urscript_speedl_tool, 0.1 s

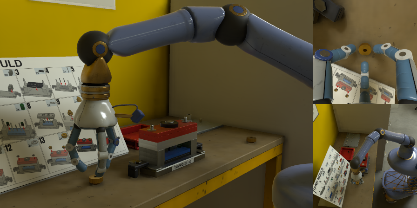R -128 258 726, -2 100 0, -58 -1 -81, 40, tips 0 -29 146, 24 14 146, -24 14 146. Base. Camera 295, 0 16 99, 100 -1 0

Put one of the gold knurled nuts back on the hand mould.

speedl(in_tool([-0.001, -0.001, 0.056, 0.00, 0.00, 0.00]), a=5)
rq_move(192)
set_thumb([0.000, 0.000, 0.000])
set_index([-0.010, -0.003, 0.005])
set_middle([0.010, 0.002, 0.005])
set_base([0.000, 0.000, 0.00])
